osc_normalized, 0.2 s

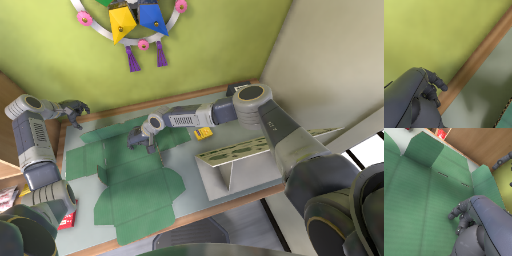R 447 180 866, 0 1 -100, 11 99 1, 48, tips 15 4 124, 15 90 126, 6 44 74, -10 40 66, -21 39 59. L 582 425 930, -1 -2 -100, -99 17 1, 48, tips 15 -4 124, 15 -91 125, 6 -44 74, -10 -40 66, -21 -39 60. Base. Head -6 57. Camera 99 -6 1537, 54 -5 -84, -10 -99 0

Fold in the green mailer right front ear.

[0.000, 0.000, 0.000, 0.000, 0.000, 0.000, -0.07, 0.000, 0.000, 0.000, 0.007, 0.003, -0.006, 0.000, 0.000, 0.000, 0.000, 0.000, 0.000, 0.000, 0.000, 0.000, -0.033, -0.004, -0.135, -0.010, -0.005, 0.000, -0.02, 0.000, 0.000, 0.000, 0.000, 0.000, 0.000, 0.000, 0.000, 0.000, 0.000, 0.000, 0.000, 0.000, 0.000, 0.000, 0.000, 0.000, 0.000, 0.000, 0.000]
